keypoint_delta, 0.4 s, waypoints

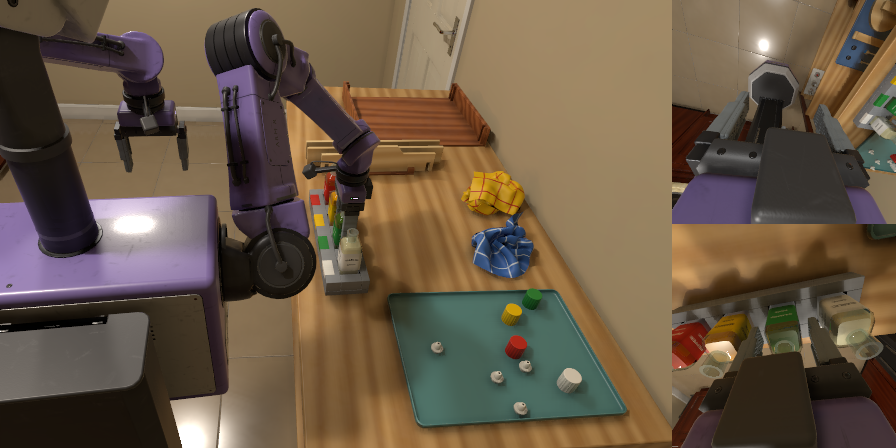R 78 700 821, -1 100 0, 15 0 -99, 66. L -307 552 794, 0 100 0, 98 0 18, 94. Base. Camera 801, 5 65 76, 100 -8 0

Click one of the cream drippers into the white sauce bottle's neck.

R505448497500499500499499500 L500500500
